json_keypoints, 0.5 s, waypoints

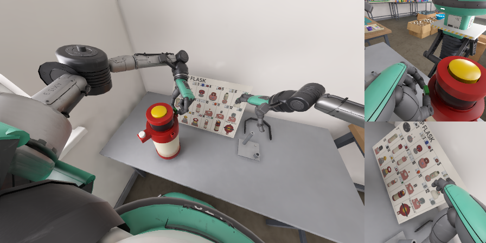R 523 -125 925, 1 0 -100, 80 59 1, 96, tips 15 -36 106, 21 130 107, 4 130 108, -13 131 104, -31 124 85. L 418 171 963, -57 25 -78, 46 89 -5, 6, tips 17 -31 107, 18 -60 108, 7 -45 62, -10 -43 56, -22 -42 51. Base. Head 19 48. Camera 106 26 1343, 57 22 -79, 32 -95 -2
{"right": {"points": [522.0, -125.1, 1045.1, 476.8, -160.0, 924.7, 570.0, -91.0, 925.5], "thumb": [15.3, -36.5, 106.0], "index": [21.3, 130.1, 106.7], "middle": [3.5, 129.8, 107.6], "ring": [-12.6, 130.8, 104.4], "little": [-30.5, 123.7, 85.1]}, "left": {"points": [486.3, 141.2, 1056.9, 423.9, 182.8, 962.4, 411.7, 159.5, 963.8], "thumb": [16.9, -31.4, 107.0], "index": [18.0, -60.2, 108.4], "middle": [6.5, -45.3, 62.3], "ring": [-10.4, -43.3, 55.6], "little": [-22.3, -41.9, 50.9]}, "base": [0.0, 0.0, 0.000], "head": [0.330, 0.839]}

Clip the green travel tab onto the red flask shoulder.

{"right": {"points": [521.7, -125.0, 1045.2, 476.5, -159.9, 924.8, 569.7, -90.9, 925.7], "thumb": [15.2, -36.6, 105.8], "middle": [3.6, 129.8, 107.6], "ring": [-12.6, 130.4, 104.8], "little": [-30.7, 124.6, 83.9]}, "left": {"points": [486.5, 144.9, 1065.3, 422.7, 180.6, 969.5, 413.4, 163.0, 971.2], "thumb": [16.9, -35.2, 104.4], "index": [19.5, -52.8, 104.7], "middle": [6.5, -45.4, 62.2], "ring": [-10.6, -43.1, 55.7], "little": [-21.9, -41.9, 50.9]}, "base": [0.0, -0.1, 0.000]}
